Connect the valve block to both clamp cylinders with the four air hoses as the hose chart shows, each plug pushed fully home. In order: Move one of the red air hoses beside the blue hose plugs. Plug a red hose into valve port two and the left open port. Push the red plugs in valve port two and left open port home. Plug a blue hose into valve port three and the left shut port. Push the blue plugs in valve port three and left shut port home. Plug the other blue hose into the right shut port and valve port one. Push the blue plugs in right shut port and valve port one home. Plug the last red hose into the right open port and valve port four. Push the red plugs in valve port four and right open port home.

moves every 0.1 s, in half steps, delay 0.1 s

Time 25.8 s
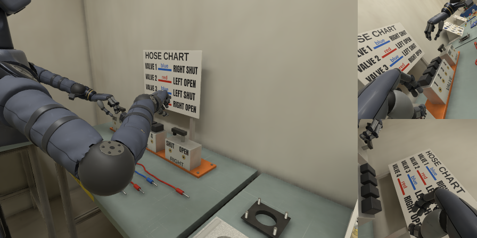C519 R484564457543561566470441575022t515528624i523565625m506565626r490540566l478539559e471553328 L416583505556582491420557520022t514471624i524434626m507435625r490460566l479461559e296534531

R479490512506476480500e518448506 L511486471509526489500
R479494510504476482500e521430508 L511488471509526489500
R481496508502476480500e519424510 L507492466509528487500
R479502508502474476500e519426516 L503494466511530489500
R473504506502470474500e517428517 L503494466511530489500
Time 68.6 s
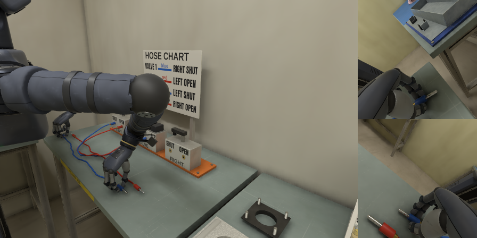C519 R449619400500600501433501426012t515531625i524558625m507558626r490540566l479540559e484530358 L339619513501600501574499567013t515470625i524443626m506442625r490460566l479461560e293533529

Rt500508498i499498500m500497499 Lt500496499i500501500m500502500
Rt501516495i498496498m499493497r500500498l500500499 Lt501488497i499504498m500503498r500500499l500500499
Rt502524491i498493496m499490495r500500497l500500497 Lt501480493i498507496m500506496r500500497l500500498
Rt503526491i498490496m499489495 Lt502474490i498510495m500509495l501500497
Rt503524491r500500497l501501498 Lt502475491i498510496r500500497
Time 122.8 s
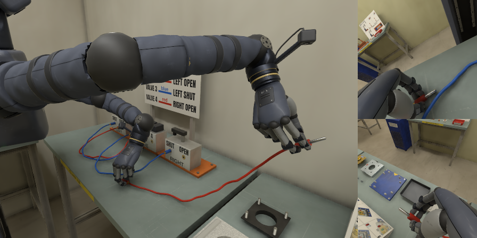C519 R564551347563577497454534418008t515535624i525558626m506558626r490543556l478542551e475512335 L452620409500600500551500586008t515466624i524443625m506443625r490460560l479460555e411560481

R492504503502498502500 L498486500
R480508504503494506500 L496468498500502500500r500499498l500499498
R457514508507486511500 L494446497500510500500
R437520515509478513500 L494432501502520498500
R426524518511474513500t502519493i497490496m500490495 L491432507502528498500r500499499l500499499
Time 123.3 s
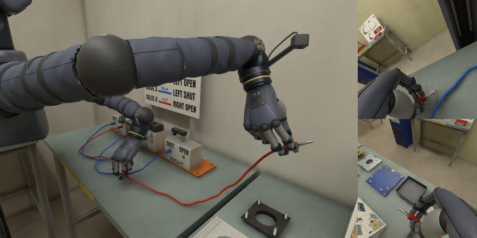C519 R557554349559581504458535416008t515535624i525558626m506558626r490543556l478542551e473513330 L451611409500600500555500583008t515466624i524443625m506443625r490459557l478459552e412556482

R424526522511474515500 L493440513502534500500
R427528528511472515500 L494450518502536500500
R431526532509470513500 L496456520500536498500
R433526532509470513500 L496462524500536498500
R435524535507472513500 L494466526502536498500
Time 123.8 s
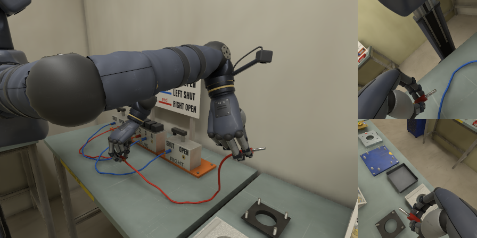C519 R537561357545586525477539411008t515534624i524557625m507558626r490543556l478542551e465519315 L450596414502600501579498561008t515466624i524443625m506443625r490458556l478458551e415547480

R437524537505472512500 L494470526502534500500e506470495
R439524537505470512500 L496472528502534500500e508460495
R442524539505470512500 L497476530502536498500e506464497
R444524539505470512500 L497478530500536498500e504474498
R444524541505468510500 L497480532500534500500e502470502
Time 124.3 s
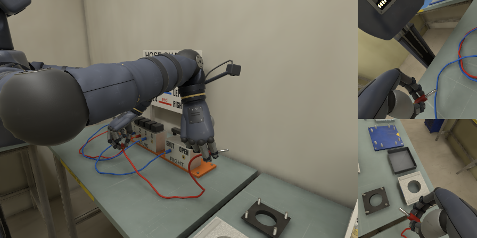C519 R520568368526588540498542409008t515534624i524557625m507558626r490543556l478542551e460524309 L448589421504600501595496531008t515466624i524443625m506443625r490458556l478458551e417538480

R446524544503470510500 L497482534500534500500e499464506
R448524544501470510500 L497484532500536498500
R452524546503470510500 L499486532500536498500
R456524546503470510500 L501490534502536498500
R460524549501470510500 L501492534502534498500
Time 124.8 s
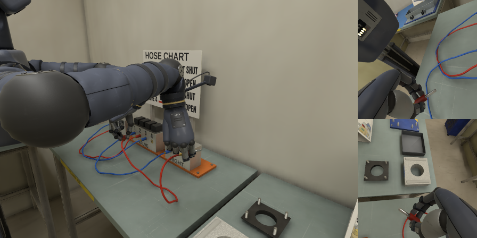C519 R505575380506588547519545413008t515534624i524557625m507558626r490543556l478542551e460524309 L448584430506600499600494498008t515466624i524443625m506443625r490458556l478458551e417531481

R465524551499470510500e520482524 L503496534500534500500
R469524554501470508500 L503500536498536500500
R475522554501470508500 L505504539500536498500
R479526554499470508500 L507506537500536498500
R485526557499472506500 L509512537500534500500
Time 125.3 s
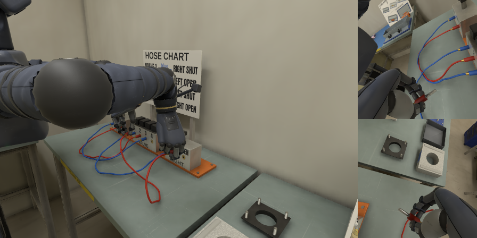C519 R495581394485588545540547421008t515534624i524557625m507557626r490543556l478542551e466521316 L449584440507600497593493465008t515466624i524443625m506443625r490458556l478458551e416528484

R489526559499472506500 L511518539498534500500
R493530564499472506500 L513524541498536500500
R496536564499472506500 L513530541498534500500
R501542560499476506500 L515538539500530498500e494518520
R505548553500480504500e527504563 L519544538500524498500
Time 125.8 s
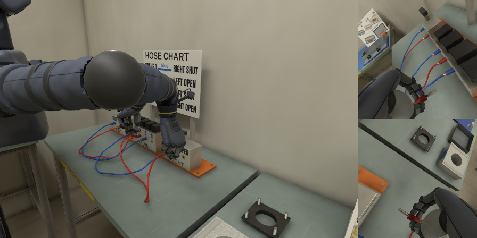C519 R493590411468587538556549434008t515534624i524557625m507557626r490543556l478542551e475519331 L453591451505600493577492437008t515466624i524443625m506443625r490458556l478458551e414529489

R510556543500486502500e521506554 L519552534500516500500
R515558533500492500500m499489495 L520556528500510500500
R514550521 L516550519e498540498
R511536513 L513536511500502498500e496542500
R506520505 L506520505e496526502
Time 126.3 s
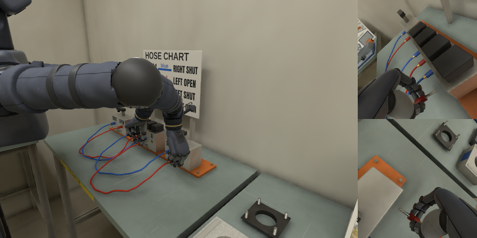C519 R496605420463587534561550439008t515534624i524557625m507557626r490543556l478542551e481522345 L458604458505600493569491429008t515466624i524443625m506443625r490458556l478458551e413537491

L500506502
hold
R500498500
R502500502
R507500509496500504500 L505498506500496500500
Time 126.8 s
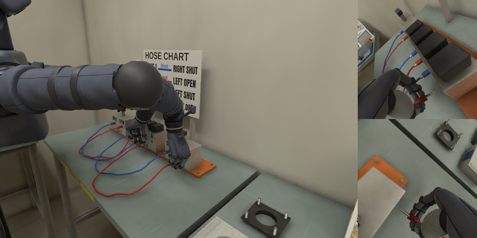C519 R496606421464587534562550439008t515534624i524557625m507557626r490543556l478542551e481523346 L458606459505600493569491428008t515466624i524443625m506443625r490458556l478458551e413540491

R513498515493500507500 L511498513502492500500
R515498517495498506500 L513498515
R513498513 L513500513
R509498511 L511500511
R507500509 L509500509500500498500
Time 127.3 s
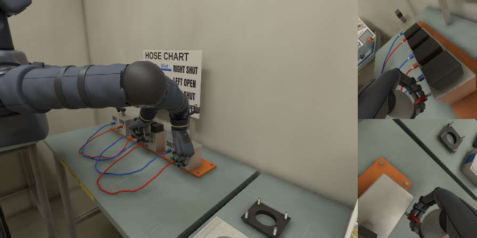C519 R499606424460586531560550438008t515534624i524557625m507557626r490543556l478542551e482523352 L461606462505600494572492431008t515466624i524443625m506443625r490458556l478458551e413540490

R505500506 L505500506t504478491i498510496r499499499
hold
R500500500
hold
R500500500 L500498500
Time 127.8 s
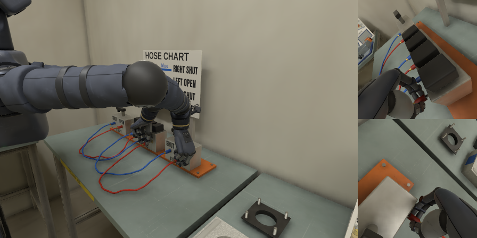C519 R500606425460586531560550438008t515534624i524557625m507557626r490543556l478542551e483523353 L462606463506600494572491431008t515466624i524443625m506443625r490457556l478458551e413539490

R504500504 L504498504
R507500509 L509500509
R511498511t503518494m499488494 L511500511
R511498513 L511500511
R511500513 L511500513
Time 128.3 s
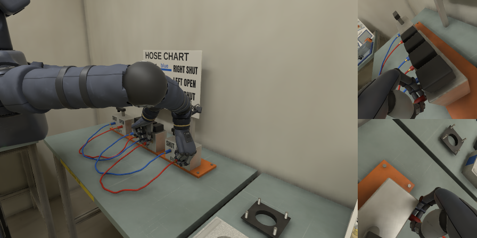C519 R501606426460586531560550438008t514534624i524557625m506557626r490543556l478542551e483524355 L463606464506600494571491431008t515466624i524443626m506443625r490457556l478458551e414539489

R509500511t503514495i499493497m499492496 Lt503484495i498508497m500508497
R506500505t500505499i500498499m500497499 Lt501495499i500503499m500503499
R500498502t500499500i500501500m500501500 L500500502t500501500i500499500m500499500
R500498502t500499500i500503500m500503500 L498500500t500502500i500498500m500498500
R498500500500502500500t500497500i500503500m500504500 L498500498500498500500t500502500i500496500m500497500
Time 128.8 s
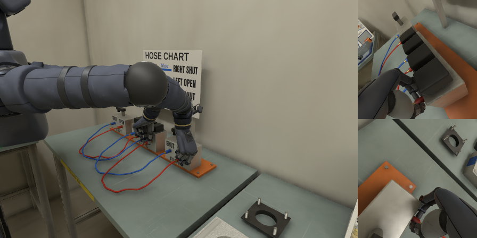C519 R502606427460586531560550438011t514532624i524558625m506558626r490543556l478542551e483524355 L464606465506600494572491431011t514468624i524442626m506441626r490457556l478458551e414539489

R492500495502508498500i500503500 L495502494500494500500t500503500m500497500
R487500491502516496500m500502500 L491502489502490498500t500502500
R487500489502516496500i500502500m500503500r500499504l501498502 L491502487502488498500t501500500i500498500m500497500r500502504l500502504
R489502493502514498500t501500500l501498503 L493502489502490500500r500501504l500501503
R494502497m500501500l500499502 Lr500502507l501502506
